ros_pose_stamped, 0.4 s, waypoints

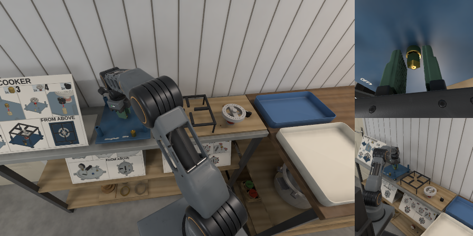R 602 105 865, 0 -1 -100, 72 -69 0, 25. Base. Head -27 47. Camera 11 130 1408, 61 -31 -73, -45 -89 0
pose: {position: {x: 0.6022, y: 0.1053, z: 0.8649}, orientation: {x: 0.920, y: 0.391, z: -0.003, w: 0.002}}
gripper: {position: 0.0249}
base: {forward: 0.0000, left: 0.0000, turn_left: 0.000}
head: {pan: -0.471, tilt: 0.819}

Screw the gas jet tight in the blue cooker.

pose: {position: {x: 0.6023, y: 0.1054, z: 0.8647}, orientation: {x: 0.661, y: 0.750, z: -0.005, w: -0.001}}
